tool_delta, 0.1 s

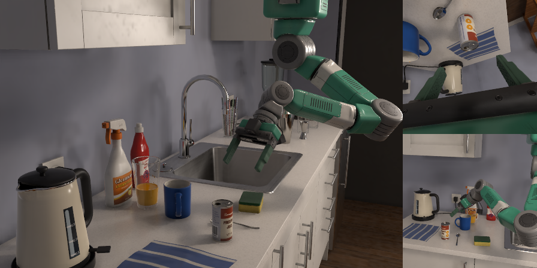R 110 329 1077, -47 72 -52, 74 0 -67, 93. Camera 515, 0 23 97, 100 0 0

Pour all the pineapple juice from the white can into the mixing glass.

done
